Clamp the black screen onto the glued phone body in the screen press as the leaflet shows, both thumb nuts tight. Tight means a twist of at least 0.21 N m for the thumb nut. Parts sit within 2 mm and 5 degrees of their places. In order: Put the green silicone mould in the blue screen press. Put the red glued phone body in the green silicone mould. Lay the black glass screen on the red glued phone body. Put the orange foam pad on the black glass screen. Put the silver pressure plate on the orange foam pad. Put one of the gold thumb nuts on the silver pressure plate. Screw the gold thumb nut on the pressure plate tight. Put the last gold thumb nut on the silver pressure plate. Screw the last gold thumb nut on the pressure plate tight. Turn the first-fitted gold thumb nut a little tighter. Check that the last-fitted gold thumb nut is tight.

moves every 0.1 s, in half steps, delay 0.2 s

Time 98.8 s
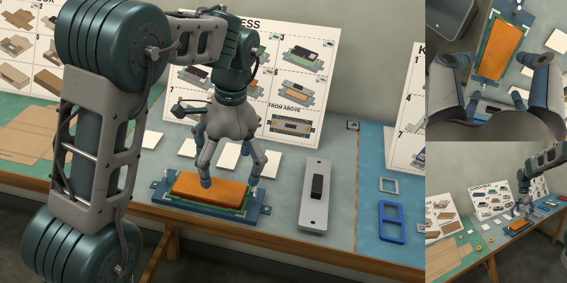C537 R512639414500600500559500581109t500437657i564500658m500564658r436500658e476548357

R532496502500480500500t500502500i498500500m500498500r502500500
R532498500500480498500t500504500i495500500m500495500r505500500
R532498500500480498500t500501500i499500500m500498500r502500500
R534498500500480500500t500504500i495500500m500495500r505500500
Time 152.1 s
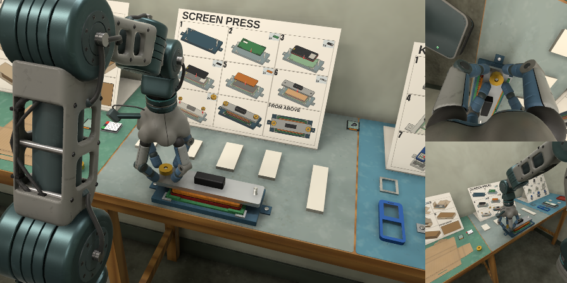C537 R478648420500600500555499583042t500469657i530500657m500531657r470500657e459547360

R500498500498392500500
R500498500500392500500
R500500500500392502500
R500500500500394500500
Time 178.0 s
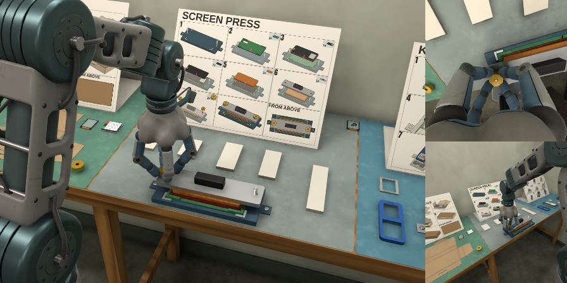C537 R478649421500600501521501402023t500480657i521500656m500521656r479500657e452549362

Rt500499500i501500500m500501500r499500500
Rt500497500i503500500m500503500r497500500
Rt500495500i505500500m500505500r495500500
Rt500492500i508500500m500508500r493500500
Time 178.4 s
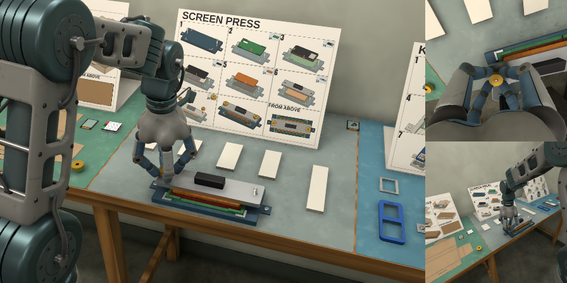C537 R478648421500600501522501402026t500477657i522500657m500523657r477500657e452549362

Rm500506500
Rm500504501
Ri502500501
hold
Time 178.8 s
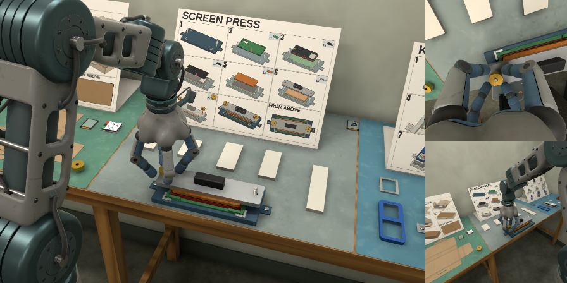C537 R478648420500600500522500402042t500470657i530500657m500530657r470500657e452549362

hold
R500500500500458500500
R500502500500414500500
R502502500500396500500
R502500500500394500500i501500500
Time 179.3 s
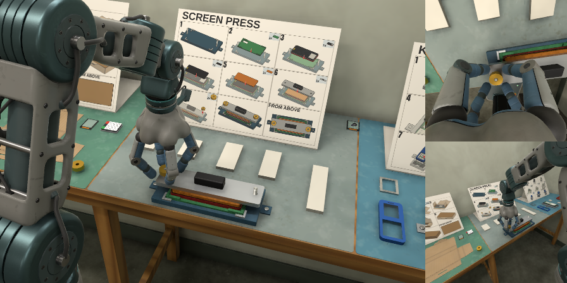C537 R478648420500600500550500414042t500470657i530500657m500530658r470500657e453549362

R500500500498394500500
R500502500498394500500
R500502500500394500500
R500502500500396502500e506500497
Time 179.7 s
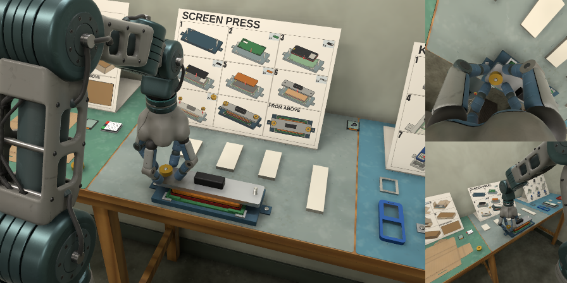C537 R478648421501600500597499475042t500470657i531500657m500530657r470500657e455548362

R500500500500396502500
R500500500500394500500
R502500500500394500500m500501500
R500500500500396500500
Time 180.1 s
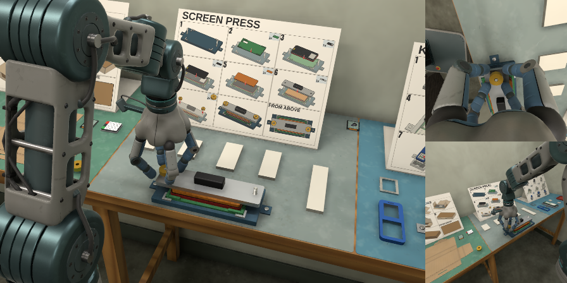C537 R478648421500600500586500551041t500470657i531500657m500530657r470500657e457548361

R498502500500396500500
R500500500498396500500
R502500500498396500500
R500500500500394502500
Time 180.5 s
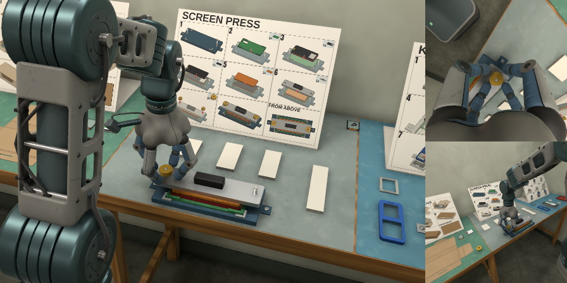C537 R478648420501600500525500597042t500470657i531500657m500530657r470500657e460548360

R500500498500394502500
R500500498500396500500
R500500500500396500500
R500500500500396500500r499500501
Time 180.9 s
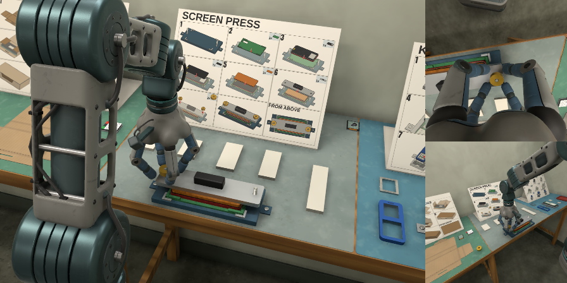C537 R478648420500600500449500586042t500470657i531500657m500530657r470500657e464548359

R500500500500394500500
R500500500500394500500
R500502500500396500500
R500500500500396500500
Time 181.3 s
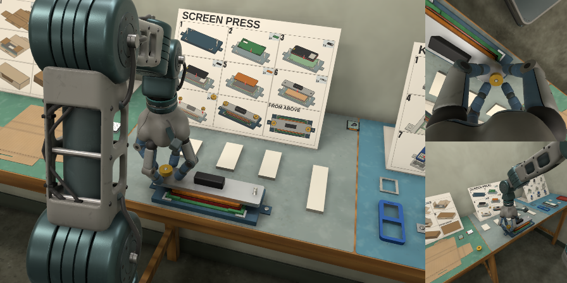C537 R478648420500600500403500525042t500470657i531500657m500530657r470500658e467548358

R500500500500394500500
R500500502500394500500
R500500500500396500500t500499501
R498502500500404500500
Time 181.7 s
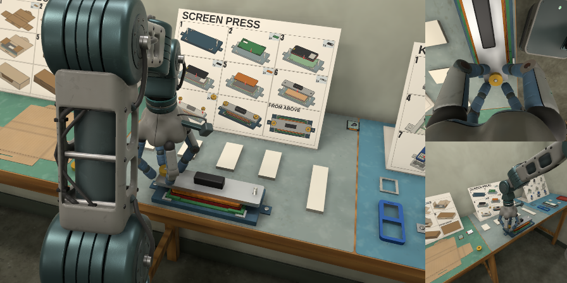C537 R478648420500600500419500441042t500470657i531500657m500530657r469500658e470548358

R498502500500438502500
R500502500
hold
hold
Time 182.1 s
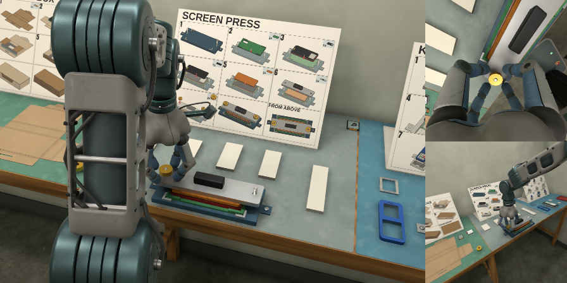C537 R478648420500600500447500415041t500470657i531500657m500530657r469500658e472549357

Rt500511500i489500500m500489500r511500499
Rt500503499i496500499m500496499r505500498
R500502500500500500500t500506498i491500497m500491497r510500497
Rt500506497i490500496m500491496r511500496
Rt500507498i490500497m500490497r511500497
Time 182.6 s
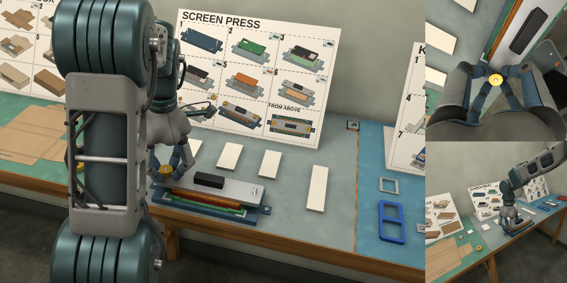C537 R478648420500600500446500416030t500476657i525500657m500525657r476500657e472549357

hold
Rt500503499i495500498m500495498r507500497
Rr507500497
hold
Rm500495498
hold
hold
R500502500
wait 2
R500502500500544500500t500504499i493500497m500493497r509500496
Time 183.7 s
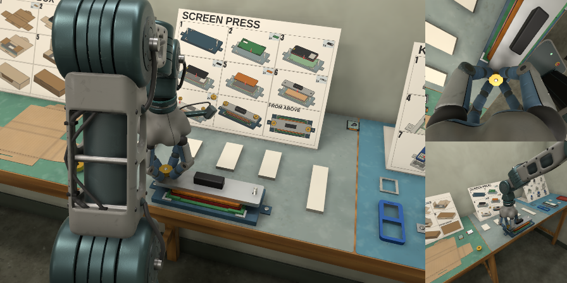C537 R477649421500600500446500416024t500478656i521500656m500521656r479500656e472549358

R500502500500588500500t500505498i492500496m500492496r510500495
R502502500500606500500i491500496e481496506
R502502500500606500500
R500502500500606500500
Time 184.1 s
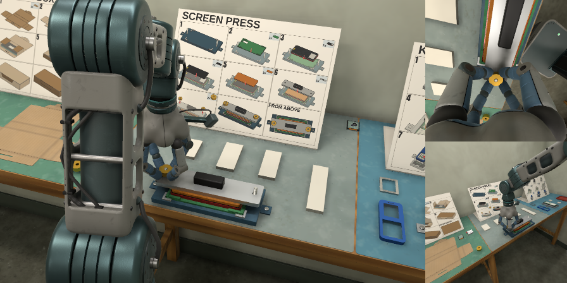C537 R477649421500600500412500453023t500479656i521500656m500521656r479500656e470548358

R502502500500606500500
R502500500498606500500
R500500500498604500500
R500500500500604500500
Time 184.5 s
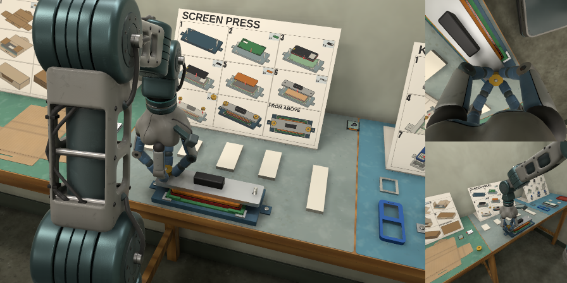C537 R477649421500600500404500529023t500479656i521500656m500521655r479500656e467548359

R500500500500606500500
R500502500500606500500
R500502500500604500500
R500500498500604500500
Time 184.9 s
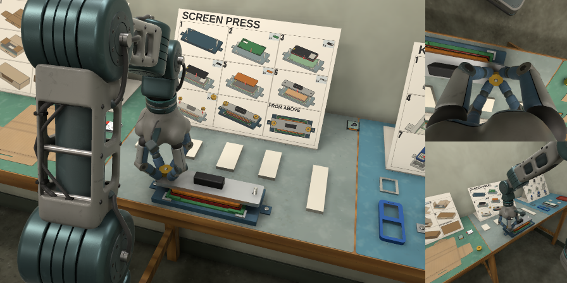C537 R477649421500600500453500588023t500479656i521500656m500521655r479500656e464548360

R500500498500606500500
R500500498500606500500
R500500498500604500500
R500500498500604500500
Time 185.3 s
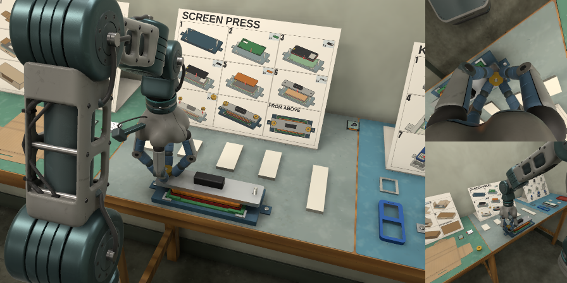C537 R477649421500600500529500596023t500479656i521500656m500521655r479500656e461548360

R500500498500606500500
R500500498500606500500
R500500498500606500500
R500500498500604500500
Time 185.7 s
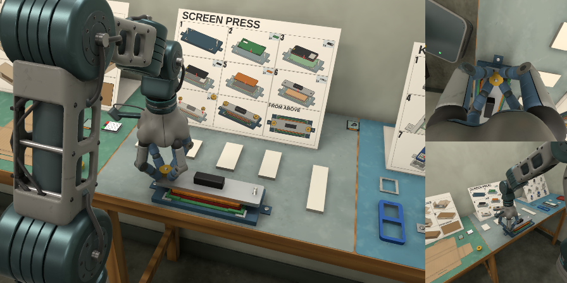C537 R478649421500600500588500547023t500479656i521500656m500521655r479500656e458548361

R500500498500604500500
R500500498500606500500
R500500498500606500500
R500500498500606500500
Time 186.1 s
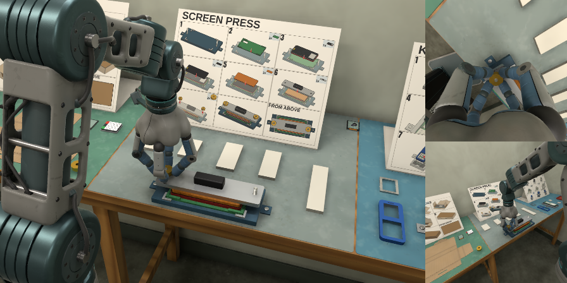C537 R478649421500600500592500462023t500479656i521500656m500521655r479500656e455548362

R500500498500604500500
R500500498500604500500
R500500498500598500500
R500500498500562500500
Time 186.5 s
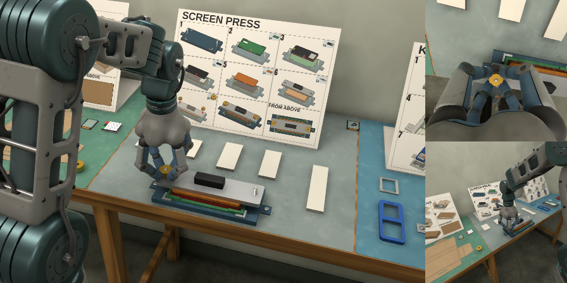C537 R478649421500600500548500412023t500479656i521500656m500521655r479500656e453549362

R500500498498524500500
hold
hold
R500500498500498500500
